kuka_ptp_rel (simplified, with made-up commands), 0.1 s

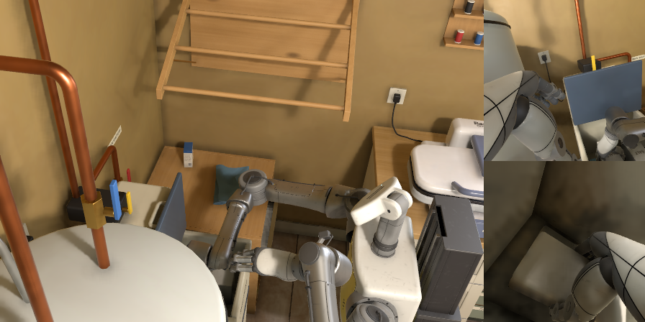R joints 75 34 -74 104 80 -73 -3, 578 3 112, -2 -39 -92, 6 92 -39, 74, tips 13 17 134, 25 107 137, 6 108 136, -11 108 131. L joints 110 96 -48 135 -83 77 -92, 389 168 554, 34 -41 -85, -94 -12 -31, 104, tips 9 10 133, 25 -112 135, 6 -113 135, -11 -113 131. Torso joints 447. Camera 329 1039 1595, 10 -77 -63, -99 -16 4

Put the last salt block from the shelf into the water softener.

R: PTP_REL {A1 -0.49, A2 0.35, A3 0.24, A4 0.27, A5 -0.15, A6 0.66, A7 -0.26}
R: GRIP(58.9)
R: SET_thumb({thumb_x -2.0, thumb_y -18.0, thumb_z 5.0})
R: SET_index({index_x 0.9, index_y 9.6, index_z -0.9})
R: SET_middle({middle_x 0.0, middle_y 6.0, middle_z 0.0})
R: SET_ring({ring_x 0.0, ring_y 3.0, ring_z -1.0})
L: PTP_REL {A1 -0.10, A2 0.00, A3 -0.06, A4 -0.04, A5 -0.06, A6 -0.08, A7 -0.06}
